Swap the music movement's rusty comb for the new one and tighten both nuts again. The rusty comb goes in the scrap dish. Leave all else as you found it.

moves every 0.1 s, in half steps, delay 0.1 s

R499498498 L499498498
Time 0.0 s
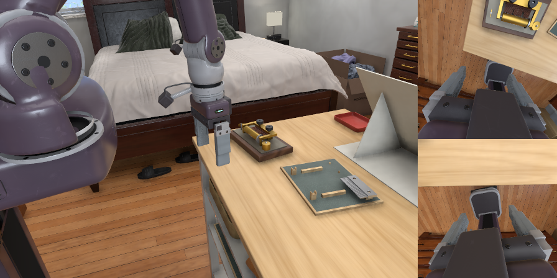C527 R494584395500600500542500409094e478461377 L488573480500600500542500409094e451463455

hold
Re498502497 L499496498e497502499
R499498498e493504493 Le495506496
Re489506488 Le491510494
Re488506486 Le490512492
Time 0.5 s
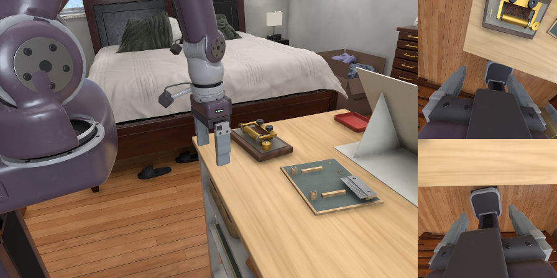C527 R494584395500600500542500409094e477461376 L488573480500600500542500409094e450463455

R499496498e486508483 Le487516492
Re482512481 Le486518490
Re481514479 Le486520490
Re482514481 Le486520490
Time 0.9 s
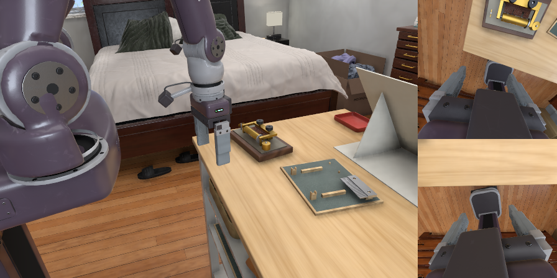C527 R494583395500600500542500409094e474463373 L488573480500600500542500409094e448466453

Re483514482 Le486520490
R499500498e483516482 Le487520492
Re484516484 Le487520492
Re484516484 Le487520492
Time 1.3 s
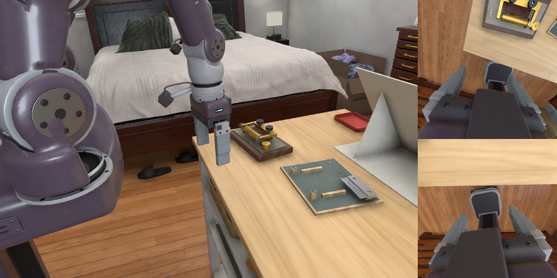C527 R494583395500600500542500409094e470466369 L488573480500600500542500409094e445470451

Re484518484 Le488522493
R499500498e484518484 Le488522493
Re484518484 L499500498e490522492
Re487518484 Le491520494
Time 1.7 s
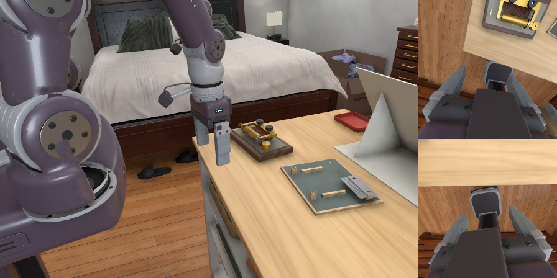C527 R494584395500600500542500409094e467469365 L488573480500600500542500409094e442474450

R499500498e492512491 Le495514496
hold
Re501502502 Le500502500
hold
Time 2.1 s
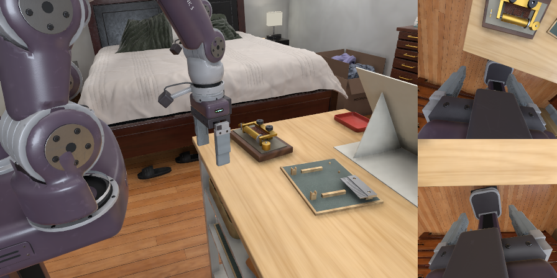C527 R494584395500600500542500409094e465472363 L488573480500600500542500409094e440477449

hold
hold
R500498493 L487486492
R503498486 L473476482
R506500477 L452474467
